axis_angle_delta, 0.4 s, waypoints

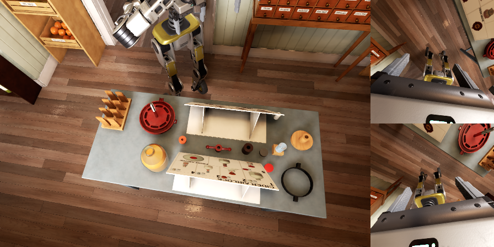R 324 -108 1265, 0 0 -100, 0 -100 0, 110. L 372 158 1265, 0 0 -100, 0 -100 0, 110. Base. Camera 937 -480 1922, -35 16 -92, 54 84 -7

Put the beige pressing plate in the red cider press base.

right position: 0.0 0.0 0.0; rotation: 0.31 -0.95 -0.04 0.1
left position: 0.0 0.0 0.0
base: 2.6 0.2 10.0
